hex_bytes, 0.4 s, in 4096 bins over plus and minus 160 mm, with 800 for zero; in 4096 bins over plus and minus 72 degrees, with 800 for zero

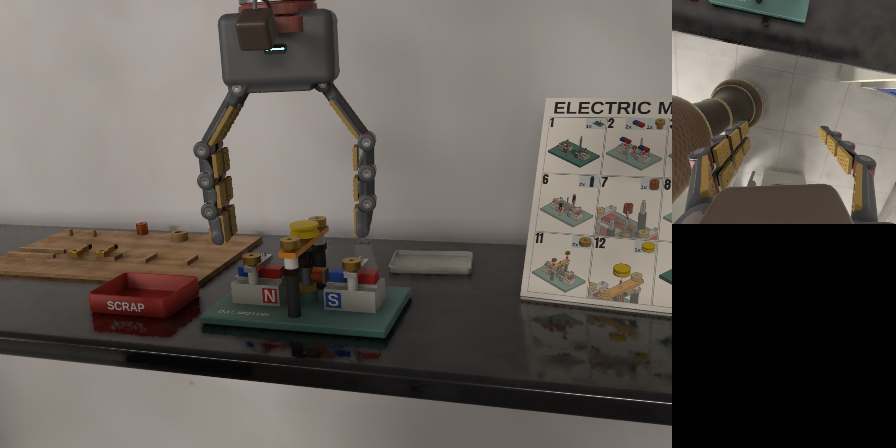R -46 161 613, 0 100 -1, 100 0 -9, 108. Camera 376, -1 26 97, 100 5 0

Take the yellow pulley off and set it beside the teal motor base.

CDB76E80A80A7FC86992C
